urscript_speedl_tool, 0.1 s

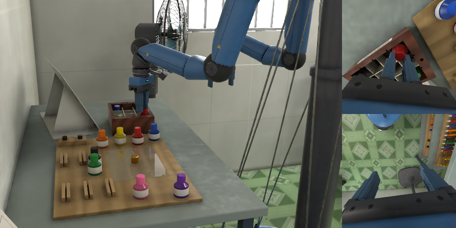R 225 377 1709, 0 100 0, -92 0 -38, 94. L -106 409 1419, 0 100 0, -54 0 -84, 20. Base. Camera 496, 0 29 96, 100 -1 0

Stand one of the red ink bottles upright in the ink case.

speedl(in_tool([0.000, 0.000, 0.000, 0.00, 0.00, 0.00]), a=5) # right
rq_move(0) # right
speedl(in_tool([-0.007, -0.001, 0.064, 0.00, 0.00, 0.00]), a=5) # left
rq_move(254) # left
set_base([0.000, 0.000, 0.00])
